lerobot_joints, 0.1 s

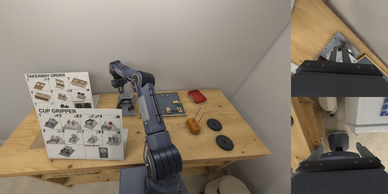R joints -39 18 -3 97 -16 78 41, 373 -49 254, 0 0 -100, 0 -100 0, 110. L joints 102 45 -28 42 30 80 3, -145 766 83, 0 -1 -100, 83 56 0, 17. Torso joints 529. Base. Head 84 45. Camera -21 84 685, 8 70 -71, 99 -11 0
{"right_j1.pos": -38.7, "right_j2.pos": 18.1, "right_j3.pos": -3.0, "right_j4.pos": 96.8, "right_j5.pos": -15.6, "right_j6.pos": 77.6, "right_j7.pos": 40.7, "right_grip.pos": 100, "left_j1.pos": 101.9, "left_j2.pos": 44.8, "left_j3.pos": -28.1, "left_j4.pos": 41.7, "left_j5.pos": 29.6, "left_j6.pos": 79.9, "left_j7.pos": 3.5, "left_grip.pos": 15, "t1.pos": 528.9, "forward.pos": 0.0, "left.pos": 0.0, "turn_left.pos": 0.0, "pan.pos": 83.9, "tilt.pos": 44.9}

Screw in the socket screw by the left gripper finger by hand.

{"right_j1.pos": -38.7, "right_j2.pos": 18.1, "right_j3.pos": -3.0, "right_j4.pos": 96.8, "right_j5.pos": -15.6, "right_j6.pos": 77.6, "right_j7.pos": 40.7, "right_grip.pos": 100, "left_j1.pos": 100.4, "left_j2.pos": 44.9, "left_j3.pos": -31.7, "left_j4.pos": 42.4, "left_j5.pos": 32.1, "left_j6.pos": 79.7, "left_j7.pos": 28.0, "left_grip.pos": 15, "t1.pos": 528.9, "forward.pos": 0.0, "left.pos": 0.0, "turn_left.pos": 0.0, "pan.pos": 83.9, "tilt.pos": 44.9}
